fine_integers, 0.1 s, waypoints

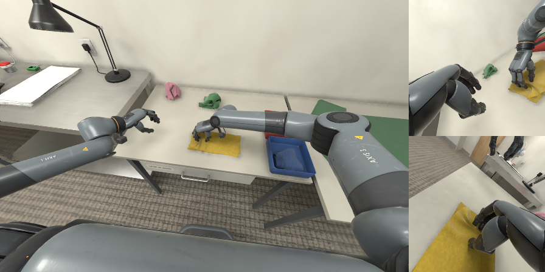R 569 65 818, 0 2 -100, 13 99 2, 29, tips 17 25 124, 26 70 125, 6 70 124, -13 40 67. L 523 282 953, 32 -33 -89, -85 30 -42, 31, tips 16 -23 124, 26 -70 125, 6 -71 125, -15 -71 121. Base. Head 6 52. Camera 124 8 1418, 61 6 -79, 10 -99 0
56854,6525,81757,-2103,-31329,-331,2858,1660,2480,12352,2560,6982,12465,560,6994,12445,-1309,4015,6695,52327,28218,95279,-16574,24656,-7189,3070,1639,-2331,12371,2565,-7027,12453,560,-7075,12464,-1473,-7102,12094,0,0,0,1040,9077

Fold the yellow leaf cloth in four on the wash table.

56915,6866,81508,-2087,-31365,-154,3856,1657,1867,12355,2573,7310,12454,560,7241,12446,-1311,4016,6714,52357,28182,95198,-16553,24657,-7260,3014,1650,-2343,12373,2530,-6958,12450,560,-7059,12460,-1447,-7053,12088,-2,-3,0,1022,9072
